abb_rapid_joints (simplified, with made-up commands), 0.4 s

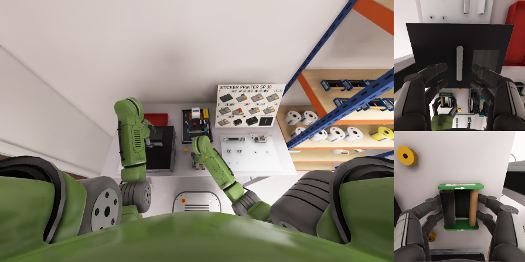R joints -34 -18 28 89 139 121 -8, 345 -19 17, 0 1 -100, -100 -1 0, 61, tips 19 -38 146, 18 39 147, -18 39 146, -18 -38 146. L joints 10 -38 82 68 119 149 -70, 413 254 188, 0 0 -100, 100 0 0, 46, tips 18 31 147, 18 -31 146, -18 -31 147, -18 31 146. Torso joints 845. Base. Head 0 60. Camera 99 1 825, 50 0 -87, 0 -100 0
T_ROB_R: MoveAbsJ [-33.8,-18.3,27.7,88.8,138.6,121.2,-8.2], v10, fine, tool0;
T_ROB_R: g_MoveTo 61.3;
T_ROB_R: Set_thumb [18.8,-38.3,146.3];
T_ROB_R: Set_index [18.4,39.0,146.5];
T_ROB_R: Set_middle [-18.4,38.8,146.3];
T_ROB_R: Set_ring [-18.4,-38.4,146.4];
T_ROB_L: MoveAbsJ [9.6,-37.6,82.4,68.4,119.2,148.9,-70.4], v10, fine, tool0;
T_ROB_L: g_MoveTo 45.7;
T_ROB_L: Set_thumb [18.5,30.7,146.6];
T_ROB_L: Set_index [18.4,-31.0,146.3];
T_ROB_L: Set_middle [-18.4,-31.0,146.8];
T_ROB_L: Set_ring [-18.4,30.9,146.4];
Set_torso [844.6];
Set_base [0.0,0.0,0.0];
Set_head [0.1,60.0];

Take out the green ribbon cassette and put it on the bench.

T_ROB_R: MoveAbsJ [-33.8,-18.3,27.7,88.8,138.6,121.2,-8.1], v10, fine, tool0;
T_ROB_R: g_MoveTo 76.3;
T_ROB_R: Set_thumb [18.8,-46.6,146.4];
T_ROB_R: Set_index [18.4,47.4,146.6];
T_ROB_R: Set_middle [-18.4,47.3,146.3];
T_ROB_R: Set_ring [-18.4,-46.7,146.5];
T_ROB_L: g_MoveTo 46.5;
T_ROB_L: Set_thumb [18.5,30.9,146.6];
T_ROB_L: Set_index [18.4,-31.9,146.0];
T_ROB_L: Set_middle [-18.4,-31.7,146.5];
T_ROB_L: Set_ring [-18.4,31.2,146.1];
Set_base [-0.1,0.1,0.0];
